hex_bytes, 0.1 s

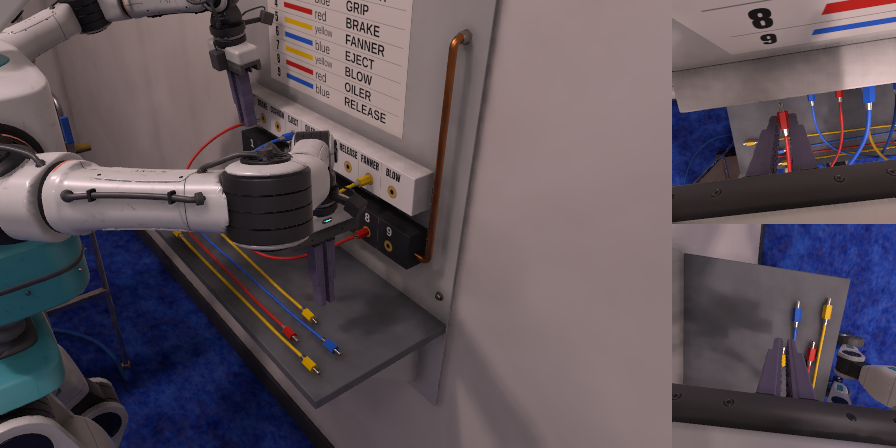R -15 608 747, 6 99 -9, -80 -1 -60, 6. L -186 443 1142, 11 99 8, 61 0 -79, 14. Camera 687, 0 53 85, 100 -1 0

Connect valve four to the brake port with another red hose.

8037FD81A800800800EFB800800800800800800FFF
